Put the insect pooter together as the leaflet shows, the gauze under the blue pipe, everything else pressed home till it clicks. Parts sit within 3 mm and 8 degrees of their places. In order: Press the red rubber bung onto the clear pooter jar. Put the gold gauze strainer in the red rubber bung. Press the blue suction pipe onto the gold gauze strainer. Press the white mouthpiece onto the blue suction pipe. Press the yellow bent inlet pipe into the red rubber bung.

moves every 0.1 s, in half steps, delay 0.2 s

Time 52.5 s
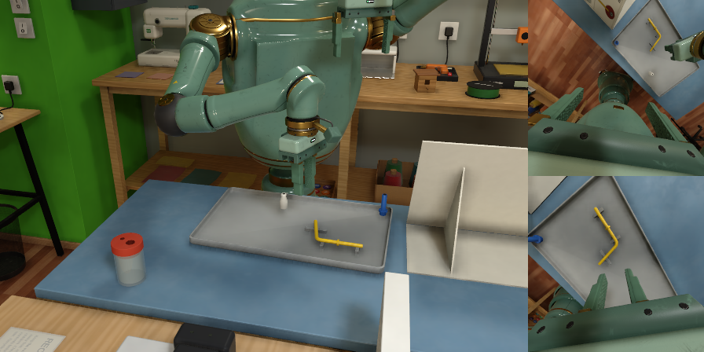C524 R519617495504600496439499421032e447581516 L550556543500600500404500472110e617509571

R605510546504506501503e601498504
R605510546503506503500e601498512
R602512546501506501496e600500519
R593516544501504501500e591502525
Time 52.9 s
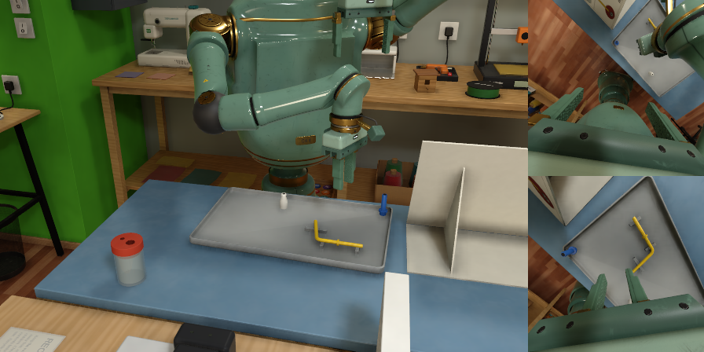C524 R541619505502600499436500423035e468580515 L550556543500600500404500472110e617509571

R583520540e580506528
R568522530501502499500e563510529
R546522521e542514525
R524520512
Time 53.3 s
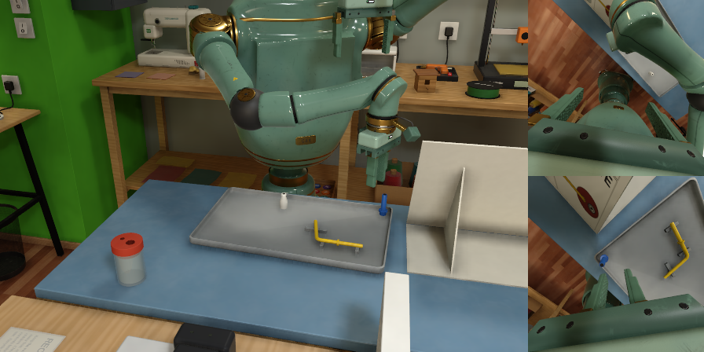C524 R560622514500600500434500425030e487580520 L550556543500600500404500472110e617509571

R510518504
R501512501
hold
hold
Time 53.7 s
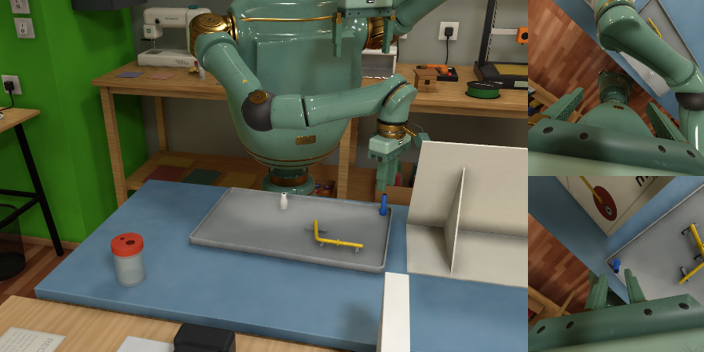C524 R565627516500600500433500426030e494582524 L550556543500600500404500472110e617509571

R500500500
hold
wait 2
R500516500
R499534499
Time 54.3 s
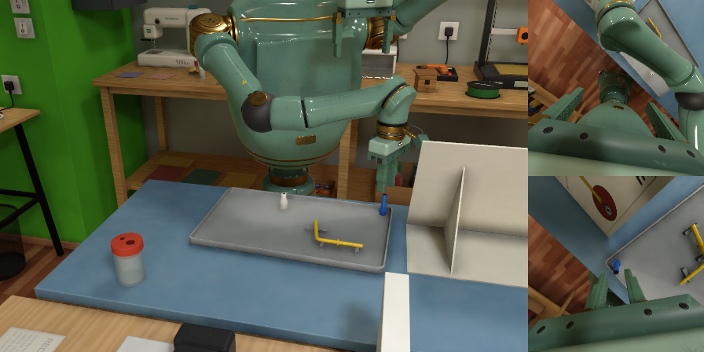C524 R565627516500600500433500426030e494583524 L550556543500600500404500472110e617509571

R497544500
R499540501
R500532500
R500524500
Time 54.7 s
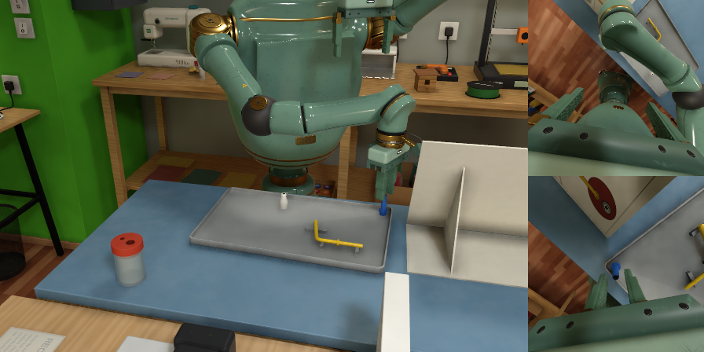C524 R565633516500600500433501426030e493586526 L550556543500600500404500472110e617509571

R500514500
R501508501
R501504501
hold
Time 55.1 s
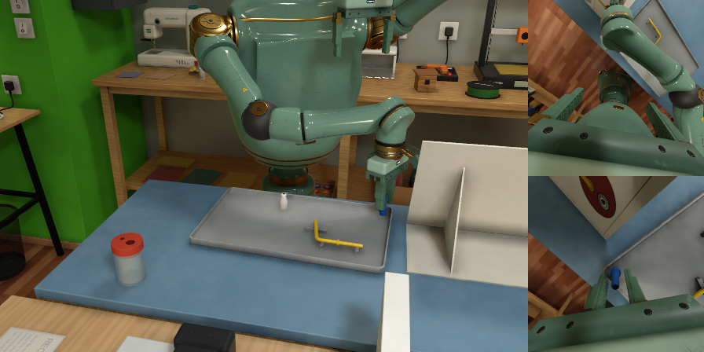C524 R565638516500600500433501426030e494589528 L550556543500600500404500472110e617509571

hold
R499498501500500500470
hold
hold
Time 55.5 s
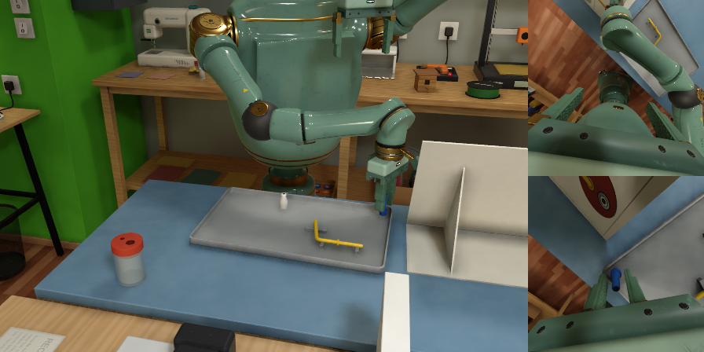C524 R565639516500600500433500426030e494589528 L550556543500600500404500472110e617509571

hold
R499498499
R491488497
R480474492
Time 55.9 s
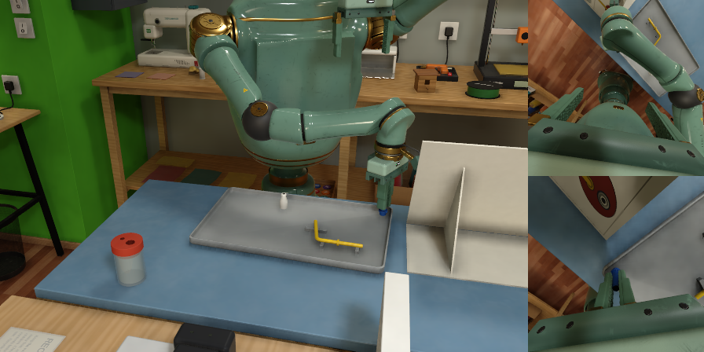C524 R565639516500600500433500426011e494589528 L550556543500600500404500472110e617509571

R457466479
R434464468
R415466459
R405470455
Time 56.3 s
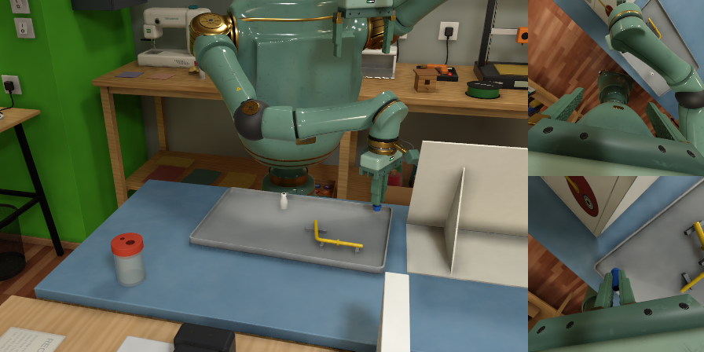C524 R559634513501600500433500426011e489587525 L550556543500600500404500472110e617509571

R402474455e413492476
R401476457e412494483
R401476457e413490487
R401476457e415484492
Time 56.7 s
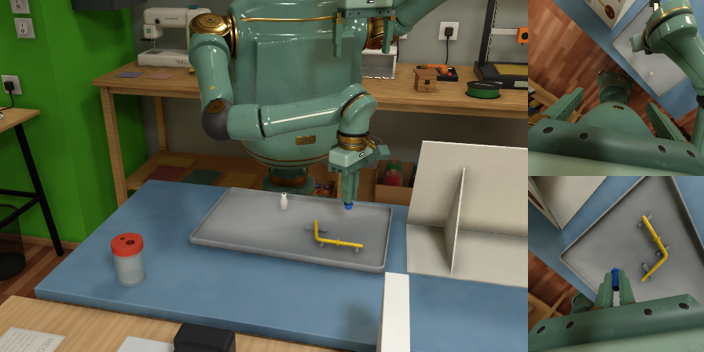C524 R539628504501600500433501426011e472585518 L550556543500600500404500472110e617509571

R400476458e415484497
R398478460e417484501
R400478458e420484507
R398478457e424484511
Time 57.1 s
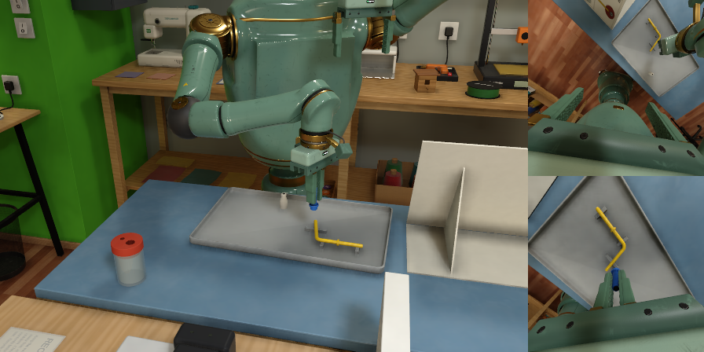C524 R519623495501600500433501425011e453583516 L550556543500600500404500472110e617509571

R398478457e430484514
R401478457e435484516
R401480457e440484518
R398482460e443486520
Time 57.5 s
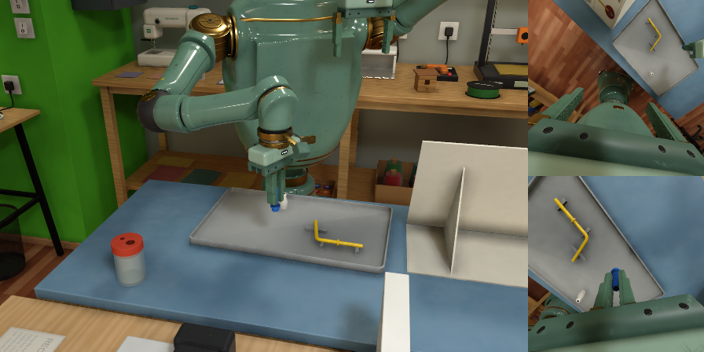C524 R498619485501600500433501425011e437580518 L550556543500600500404500472110e617509571

R398486460e447490522
R398488457e455490521
R398490457e461494521
R398490457
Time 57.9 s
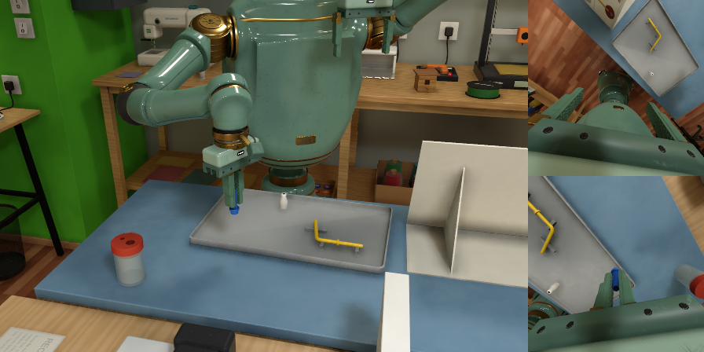C524 R477615476501600501433501425011e425577522 L550556543500600500404500472110e617509571

R400490458
R399488455
R399492455
R401496457
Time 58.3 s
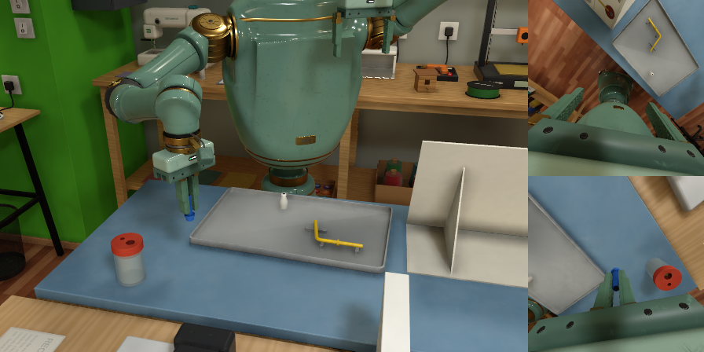C524 R455613467501600501433501425011e418575526 L550556543500600500404500472110e617509571

R412500462
R428504471
R451510482
R473514488
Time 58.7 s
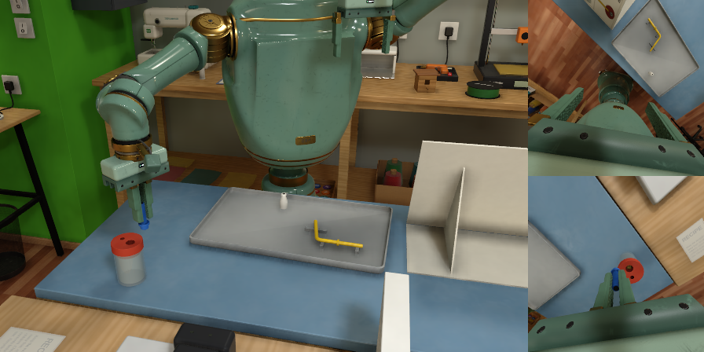C524 R436613458501600501433501426011e416573526 L550556543500600500404500472110e617509571

R490516496
R499514499
R500508500
hold
